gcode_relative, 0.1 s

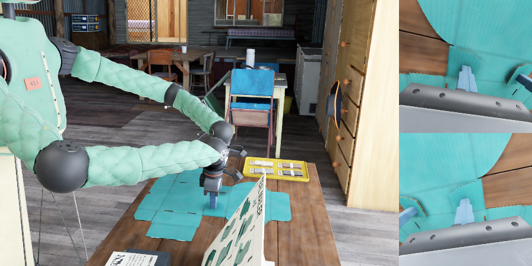R 802 -31 23, -1 13 -99, 5 -99 -13, 0. L 793 125 21, 1 -14 -99, 5 -99 14, 0. Base. Camera 1018 -1160 646, -22 93 -30, 97 23 1

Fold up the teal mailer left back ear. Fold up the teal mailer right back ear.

T1 G91 G1 X-0.2 Y0.7 Z-1.1
T2 G91 G1 X-0.3 Y-0.3 Z0.4
